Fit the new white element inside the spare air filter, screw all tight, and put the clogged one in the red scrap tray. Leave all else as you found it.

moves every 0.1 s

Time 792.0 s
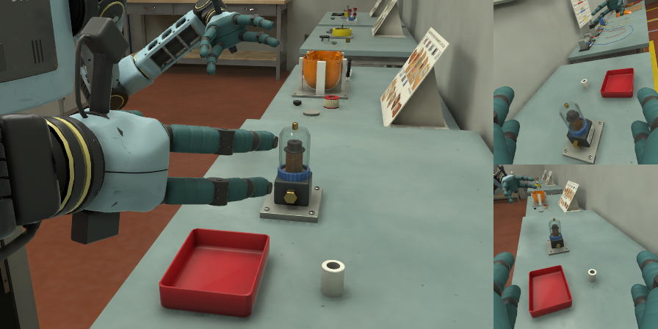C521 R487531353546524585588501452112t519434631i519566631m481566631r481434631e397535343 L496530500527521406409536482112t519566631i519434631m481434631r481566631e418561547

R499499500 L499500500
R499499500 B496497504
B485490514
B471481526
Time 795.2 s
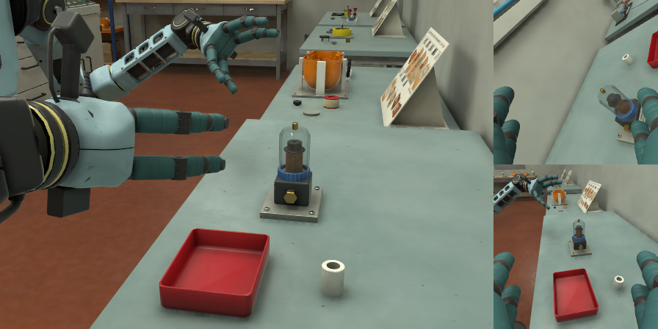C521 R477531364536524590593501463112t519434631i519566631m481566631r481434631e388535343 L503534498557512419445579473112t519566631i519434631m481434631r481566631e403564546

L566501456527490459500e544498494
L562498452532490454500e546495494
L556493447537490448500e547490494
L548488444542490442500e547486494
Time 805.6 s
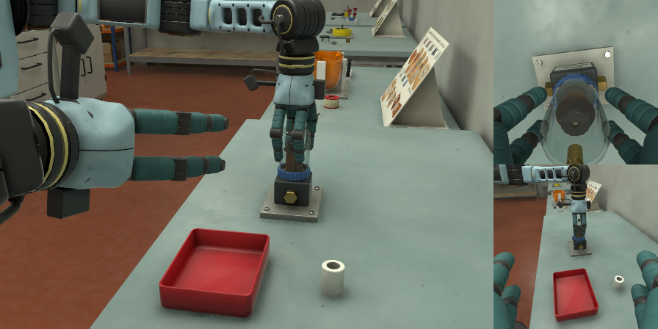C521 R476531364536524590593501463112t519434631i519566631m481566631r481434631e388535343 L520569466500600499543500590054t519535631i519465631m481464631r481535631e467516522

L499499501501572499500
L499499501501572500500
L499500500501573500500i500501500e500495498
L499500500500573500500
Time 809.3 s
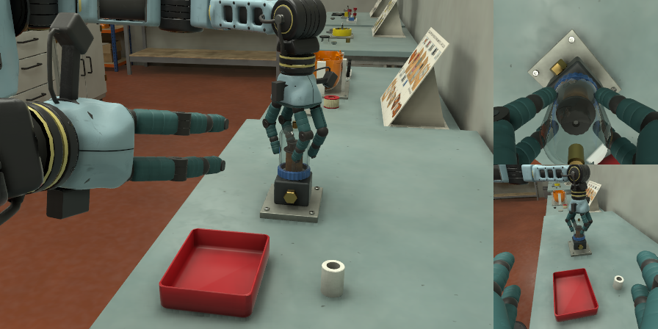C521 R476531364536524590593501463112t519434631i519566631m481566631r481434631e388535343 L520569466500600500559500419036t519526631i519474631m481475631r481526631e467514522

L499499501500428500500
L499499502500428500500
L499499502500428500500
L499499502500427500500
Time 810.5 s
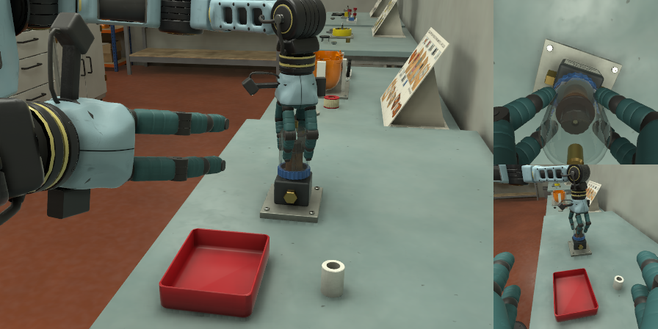C521 R477531364536524590593501463112t519434631i519566631m481566631r481434631e388535343 L521569466500600500481500598036t518525630i519474631m481474631r481525631e467515522

L499499501500475500500
hold
Lt500493499i500512497m500510498r500490498
hold
Lt500494499i500509498m500508498r500492498
L498499501500501500500t500498499i500503499m500503499r500497499
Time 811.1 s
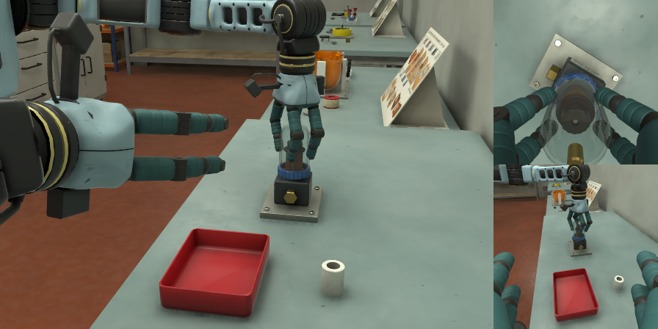C521 R476531364536524590593501463112t519434631i519566631m481566631r481434631e388535343 L521569466500600500468500595036t519526631i519473631m481474631r481526631e467515521

Lt500501500i500499500m500499500r500501500
Lt500503500i500497500m500497500r500503500
L499499501500505500500t500505500i500496500m500495500r500505500
L499499501500524500500t500509500i500492500m500492500r500509500
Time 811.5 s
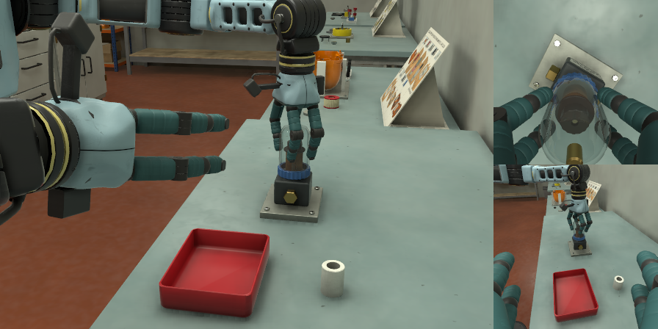C521 R477531364536524590593501463112t519434631i519566631m481566631r481434631e388535343 L520569466500600500470500595042t519529631i519470631m481471631r481528631e467515522

L499500501500546500500t500507500m500492500
L499500500500563500500t500504500i500496500m500495500r500505500
L499500500500569500500m500498500
L499499500500571500500
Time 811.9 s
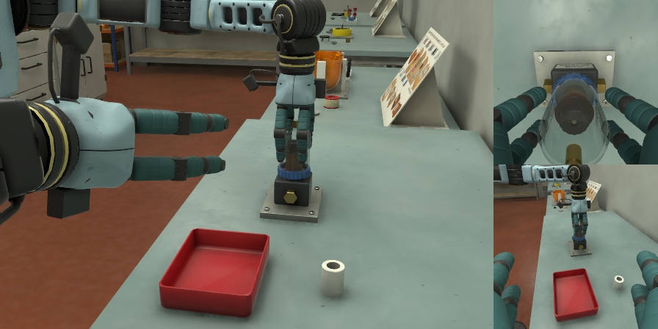C521 R477531364536524590593501463112t519434631i519566631m481566631r481434631e388535343 L521569466500600500533500594054t519535631i519465631m481464631r481535631e467515522

L498499500500572500500
L498499501500572500500
L498499501500572500500
L499499501500571500500
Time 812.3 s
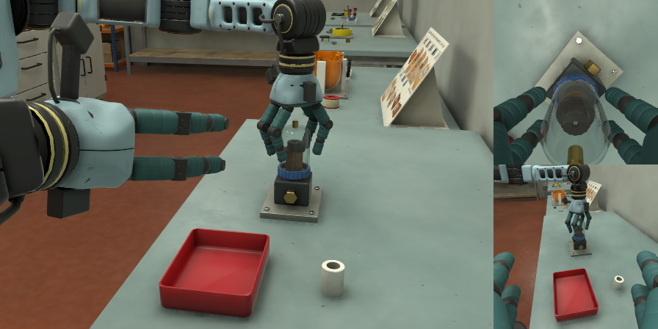C521 R476531364536524590593501463112t519434631i519566631m481566631r481434631e388535343 L520569466500600500589500546054t519535631i519465631m481464631r481535631e467515522

L499499501500571500500
L499499500500572500500
L499499500500572499500
L499500500500572499500
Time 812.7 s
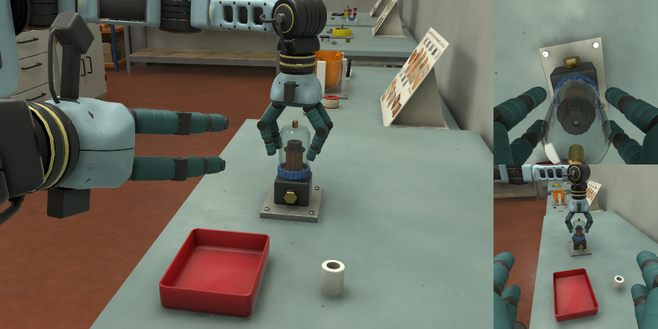C521 R477531364536524590593501463112t519434631i519566631m481566631r481434631e388535343 L520569466500600500588500452054t519535631i519465631m481464631r481535631e467514521

L499500501500571499500
L499500501500571500500
L499499501500572500500
L499499500500572500500
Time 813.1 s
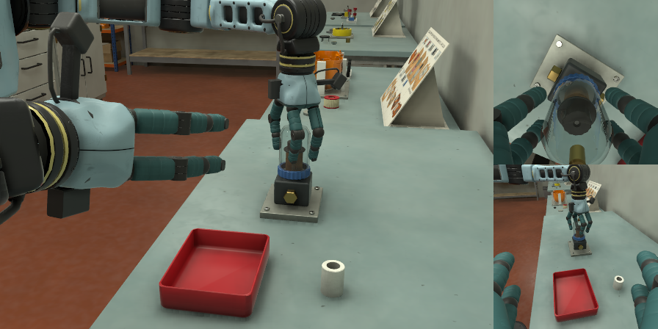C521 R476531364536524590593501463112t519434631i519566631m481566631r481434631e388535343 L520569466500600500521500402054t519535631i519465631m481464631r481535631e467514522

L499499500500572500500
L499499501500571500500e500496499
L498499501500571500500
L499499501499572500500
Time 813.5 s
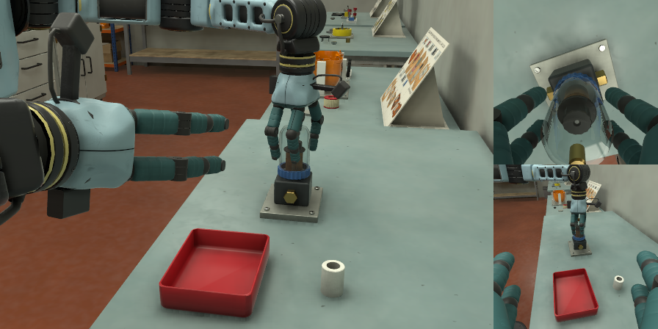C521 R477531364536524590593501463112t519434631i519566631m481566631r481434631e388535343 L521569466500600500448500415054t519535631i519465631m481464631r481535631e467513522

L499500501500568500500
L499500501500548500500
hold
hold
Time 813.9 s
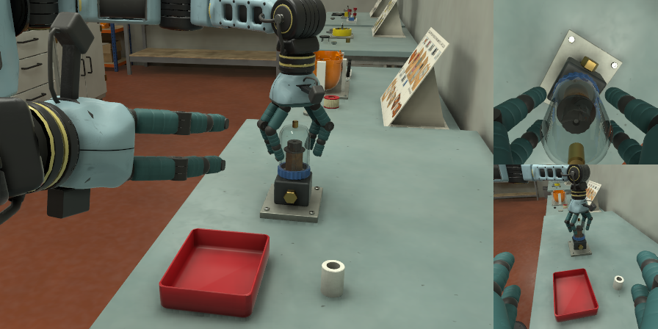C521 R477531364536524590593501463112t519434631i519566631m481566631r481434631e388535343 L520569466500600500404500472054t519535631i519465631m481464631r481535631e467513522

hold
L499499500500500500500
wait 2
L498499500500499500500t500494500i500506500m500506500r500494500
Lt500488500i500512500m500512500r500488500
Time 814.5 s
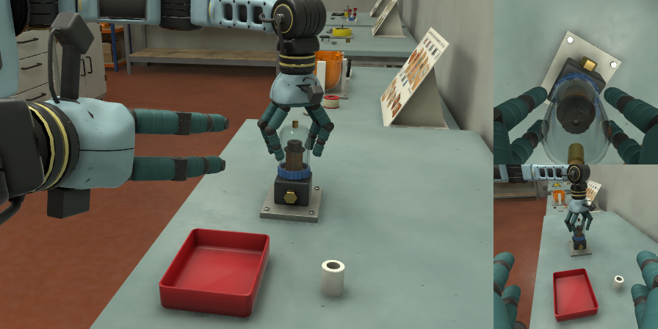C521 R477531364536524590593501463112t519434631i519566631m481566631r481434631e388535343 L520569466500600500404500472049t519532631i519467631m481467631r481533631e467513522

Lt500488500i500512500m500512500r500488500
L499498501500496500500t500499500i500502500m500502500r500498500
L499499501500476500500t500497499i500507498m500506498r500494498
L499499501500454500500t500492497i500514496m500513496r500488496
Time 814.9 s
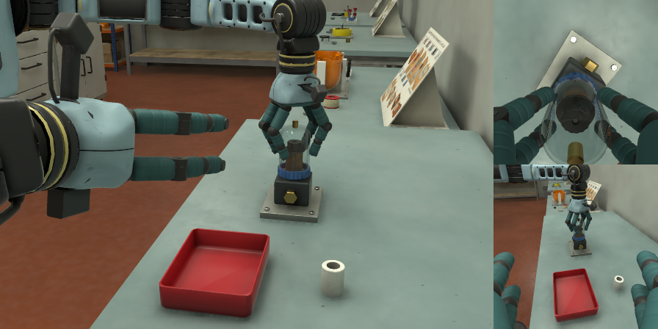C521 R477531364536524590593501463112t519434631i519566631m481566631r481434631e388535343 L520569466500600500409500458038t519527631i519473631m481473631r481526631e467513522

L499499501500437500500t500491498i500513497m500512497r500488497
L499499501500430500500t500491498i500513497m500512497r500487497
L499499501500428500500t500490498i500515496m500514497r500486497
L499499501500428499500t500489497i500516495m500515495r500484495
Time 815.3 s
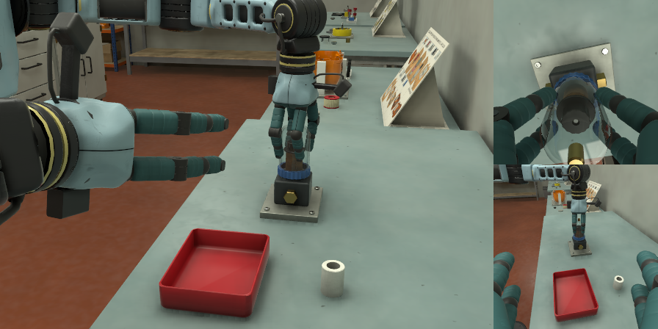C521 R476531364536524590593501463112t519434631i519566631m481566631r481434631e388535343 L520569466499600500469500405036t519526630i519474631m481474631r481526631e467513522

L499499501500428499500
L499499501500428500500
L499498501500428500500m500515496e501497497
L499498501500429500500
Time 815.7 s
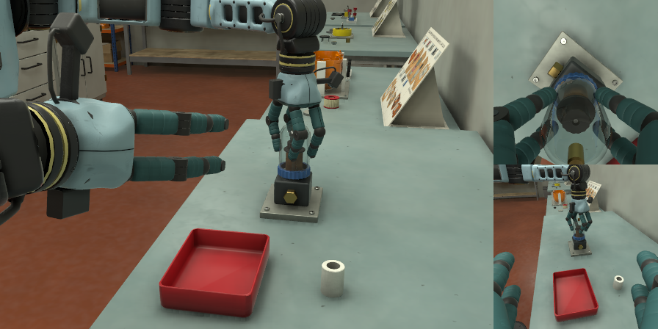C521 R477531364536524590593501463112t519434631i519566631m481566631r481434631e388535343 L520569466500600500553500415035t519526630i519474631m481475630r481525630e467514522

L499498501500429500500
L499499501500428500500
L499499501500428500500
L498499501500428500500
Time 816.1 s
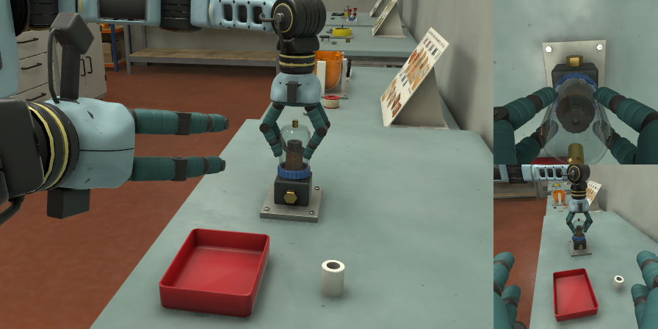C521 R476531364536524590593501463112t519434631i519566631m481566631r481434631e388535343 L520569466500600500599500485035t519526630i519474631m481474630r481525630e467514522

L498499501500428500500
L498499501500428500500
L498499501500428500500
L498499501500429500500
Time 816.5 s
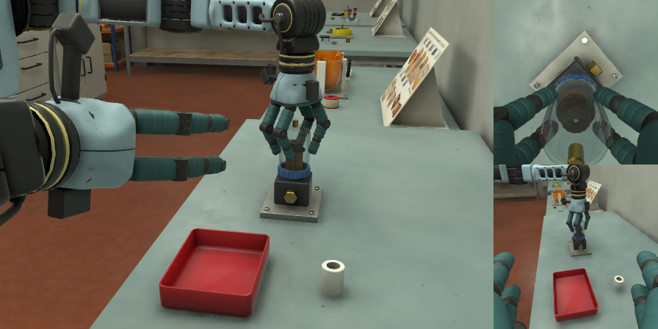C521 R477531364536524590593501463112t519434631i519566631m481566631r481434631e388535343 L520569466500600500576500565035t519526630i519474631m481474630r481525630e467514522

L498499501500429501500
L498499501500428501500
L498499501500428500500
L498499501500432500500
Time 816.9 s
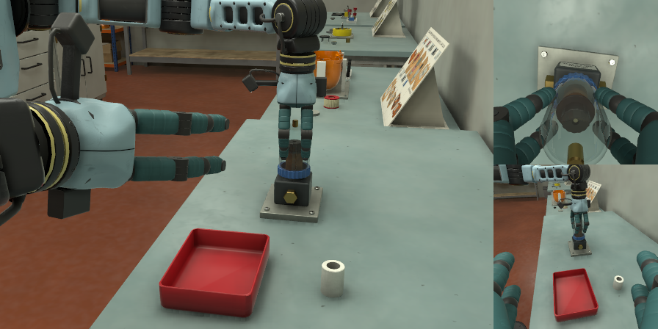C521 R477531364536524590593501463112t519434631i519566631m481566631r481434631e388535343 L521568466500600500510500599035t519525630i519474631m481474630r481525630e467515521

L498499501500452500500
hold
hold
hold
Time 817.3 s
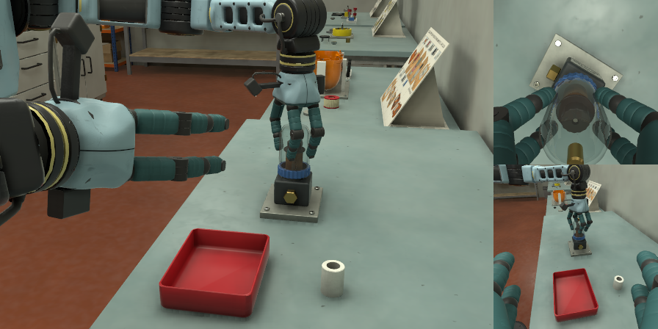C521 R477531364536524590593501463112t519434631i519566631m481566631r481434631e388535343 L521568466500600500469500595036t519525630i519474631m481474630r481525630e467515521

hold
Lt499492498i500513497m500512497r500488497
L498499501500501500500t500497499i500504499m500504499r500496499
Lt500501500i500499500m500499500r500501500
L498499500500505500500t500503500i500497500m500497500r500503500
L498499500500523500500t500505500i500496500m500495500r500505500
L498499500500545500500t500509500i500493500m500492500r500509500
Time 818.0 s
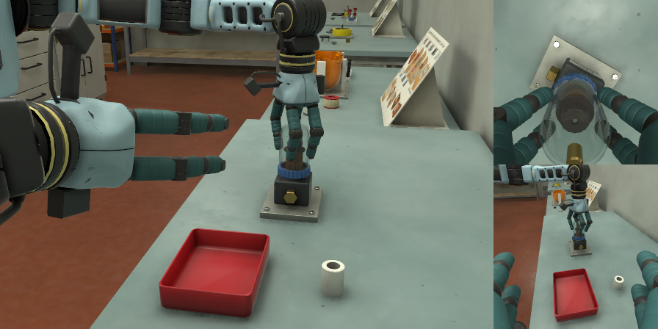C521 R477531364536524590593501463112t519434631i519566631m481566631r481434631e388535343 L520568466500600500477500597042t519528630i519471631m481471631r481528630e467515522

L499499500500562500500m500493500r500509500
L499499501500568500500t500504501r500505501
L499499500500570500500m500498501
L499499500500570500500
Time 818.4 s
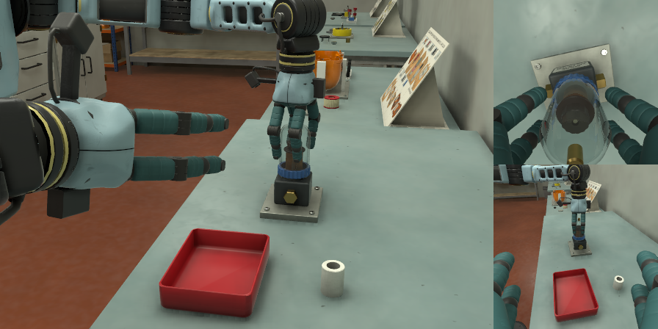C521 R476531364536524590593501463112t519434631i519566631m481566631r481434631e388535343 L520568466500600500542500591054t519535631i519465631m481465631r481535631e467515521

L499499500500570500500e501495497
L499499501500570500500m500501500
L499499501500570500500
L499500501500570500500
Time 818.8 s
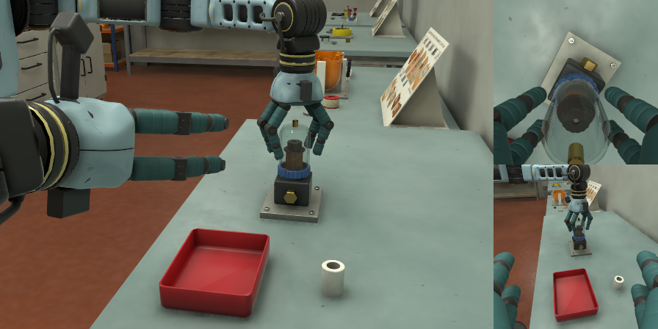C521 R476531364536524590593501463112t519434631i519566631m481566631r481434631e388535343 L520568466500600500598500519054t519535631i519465631m481465631r481535631e467514521

L499500501499571500500
L498499500499571500500
L498499501500570499500
L499499500500570499500
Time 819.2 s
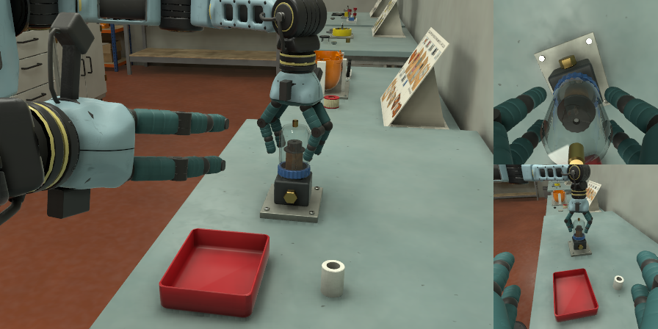C521 R477531364536524590593501463112t519434631i519566631m481566631r481434631e388535343 L520568466499600500585501447054t519535631i519465631m481465631r481535631e467514522

L499499501500570499500
L499499500500570500500
L499499501500570500500
L499500501500570500500
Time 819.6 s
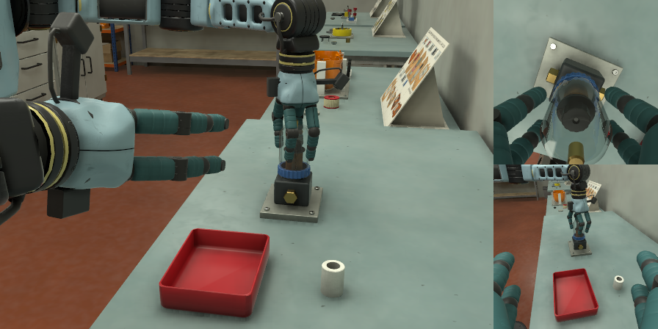C521 R477531364536524590593501463112t519434631i519566631m481566631r481434631e388535343 L520568466500600500506500400054t519535631i519465631m481465631r481535631e467513522

L499500501500570500500
L499500500500570500500
L499499500500570500500
L499499500499567500500
